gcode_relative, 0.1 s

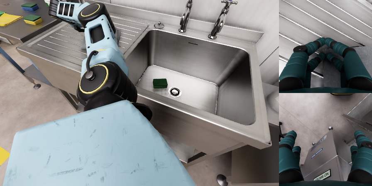R 418 -242 1033, 0 0 -100, 0 100 0, 112, tips 19 -66 131, 19 66 131, -19 66 131, -19 -66 131. L 42 912 924, 42 61 -67, 90 -35 24, 0, tips 19 5 132, 19 -6 133, -19 -7 133, -19 10 133. Camera 76 70 1298, 20 56 -80, 94 -34 0

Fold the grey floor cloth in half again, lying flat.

T2 G91 G1 X0.4 Y-0.2 Z2.6
T2 M100 (thumb) 0.0 -1.5 -1.1
T2 M100 (index) 0.0 2.3 -2.2
T2 M100 (middle) 0.0 2.1 -2.1
T2 M100 (ring) 0.0 -2.2 -2.1
